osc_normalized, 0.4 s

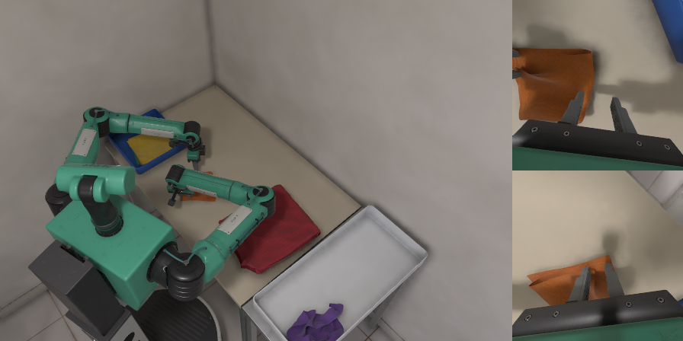R 469 119 25, 20 11 -97, -44 90 1, 25. L 621 164 57, 0 0 -100, 89 45 0, 45. Base. Camera -252 -698 1543, 52 33 -79, 53 -85 0

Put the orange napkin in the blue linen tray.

[-0.038, 0.037, 0.043, 0.010, 0.007, 0.000, 0.46, 0.000, 0.000, 0.000, 0.000, 0.000, 0.000, 0.18, 0.000, 0.000, 0.000]
